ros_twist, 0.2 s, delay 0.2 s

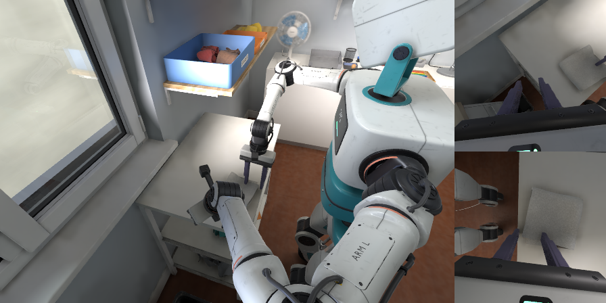R 373 -37 818, 1 13 -99, 100 -9 0, 57. L 489 217 917, 45 -27 -85, -52 -85 -1, 44. Base. Camera 254 578 1545, 27 -70 -66, -94 -34 -2

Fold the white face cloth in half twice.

right_twist: {linear: {x: 0.015, y: 0.002, z: -0.006}, angular: {x: 0.00, y: 0.00, z: 0.00}}
right_gripper: {position: 0.038}
left_twist: {linear: {x: 0.000, y: 0.000, z: 0.000}, angular: {x: 0.00, y: 0.00, z: 0.00}}
left_gripper: {position: 0.044}
cmd_vel: {linear: {x: 0.000, y: 0.000}, angular: {z: 0.00}}
